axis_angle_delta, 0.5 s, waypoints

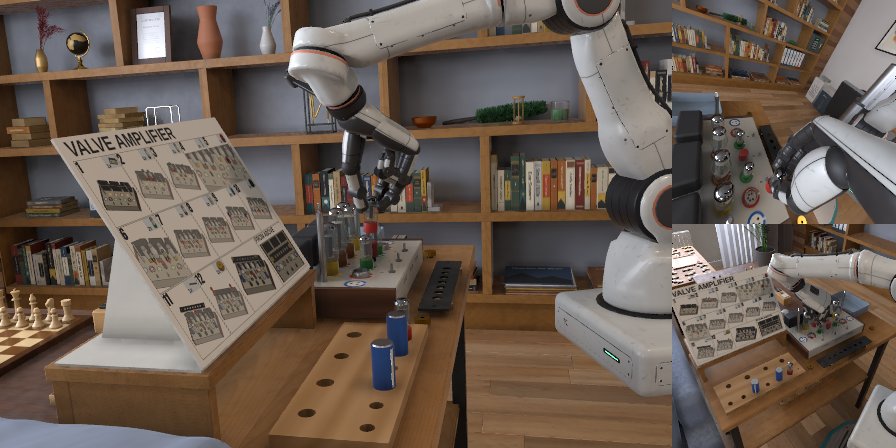R 514 -123 982, 10 -21 -97, -91 -42 0, 13, tips 21 48 176, 34 84 178, 9 82 177, -14 61 79, -31 60 72. Base. Camera 700 1028 1178, -10 -98 -20, -99 12 -6

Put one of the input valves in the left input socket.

position: 1.9 -2.6 -6.0; rotation: -0.16 -0.05 -0.99 2.9; gripper: 0.0; thumb: 0.2 2.6 -0.9; index: -0.3 -1.5 -0.6; middle: -0.1 -1.3 -0.6; ring: 0.0 0.0 0.0; little: 0.1 -0.1 0.1
base: 0.0 0.0 0.0
